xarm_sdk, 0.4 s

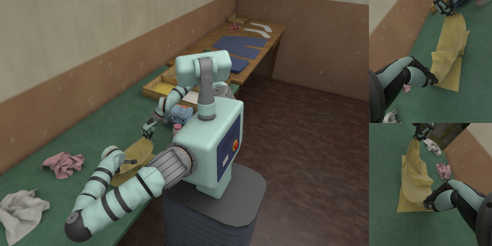R 401 -121 114, 0 0 -100, 66 76 -1, 0, tips 10 37 104, 18 38 104, 4 42 107. L 389 141 117, 1 0 -100, -78 62 -1, 0, tips 11 -47 100, 17 -34 102, 3 -40 105. Base. Camera -266 730 1016, 38 -70 -60, -87 -49 2
right.set_servo_cartesian([400.7, -120.9, 114.3, -179.7, 0.0, 139.1])
right.set_gripper_position(0)
right.move_thumb(10.2, 36.8, 103.7)
right.move_index(17.6, 38.1, 104.1)
right.move_middle(3.6, 41.6, 106.5)
left.set_servo_cartesian([389.3, 141.2, 117.0, -179.6, 0.2, -128.5])
left.set_gripper_position(0)
left.move_thumb(11.2, -46.6, 100.2)
left.move_index(17.1, -33.7, 102.1)
left.move_middle(3.3, -39.7, 105.2)
base.move(0.0, 0.0, 0.0)

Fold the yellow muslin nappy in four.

right.set_servo_cartesian([415.5, -129.2, 164.2, -180.0, -0.2, 139.1])
right.move_thumb(16.9, 64.2, 89.3)
right.move_index(14.9, 20.5, 94.3)
right.move_middle(4.3, 28.7, 98.6)
left.set_servo_cartesian([407.3, 161.1, 164.9, -179.7, 0.1, -127.9])
left.move_thumb(15.8, -63.9, 89.5)
left.move_index(14.3, -20.8, 94.4)
left.move_middle(4.5, -30.3, 99.9)
base.move(-0.1, 0.2, 0.0)
